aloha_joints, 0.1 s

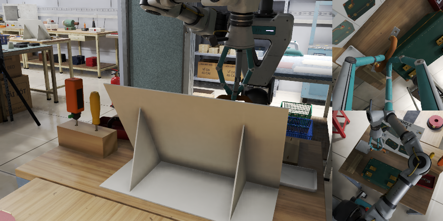R joints 115 17 -98 80 -67 97 41, 520 24 980, -15 -5 -99, -93 -34 16, 8, tips 0 -15 198, 5 7 197, -4 7 197. Torso joints 257. Camera 1371 243 1222, -84 -43 -32, -46 89 1
[1.999, 0.305, -1.719, 1.395, -1.175, 1.689, 0.719, 0.05, 0.000, -0.015, 0.198, 0.005, 0.007, 0.197, -0.004, 0.007, 0.197, 0.257]

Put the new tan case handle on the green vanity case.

[2.020, 0.377, -1.708, 1.505, -1.155, 1.684, 0.828, 0.00, 0.000, 0.001, 0.193, -0.005, -0.005, 0.191, 0.007, -0.005, 0.191, 0.257]
